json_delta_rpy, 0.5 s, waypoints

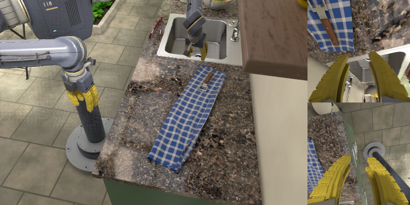R 553 -132 183, -1 0 -100, -89 -46 0, 43. L 488 510 96, -12 34 -93, -89 -45 -5, 56. Camera 1191 -277 837, -55 40 -73, 59 81 0

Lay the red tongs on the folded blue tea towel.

{"right": {"position": {"x": 0.0, "y": 0.1, "z": 0.0}, "rotation": {"roll": -0.1, "pitch": 0.0, "yaw": 0.0}, "grip": 0.37}, "left": {"position": {"x": -185.6, "y": 17.0, "z": 4.7}, "rotation": {"roll": -14.7, "pitch": -5.7, "yaw": 7.8}, "grip": 0.59}}
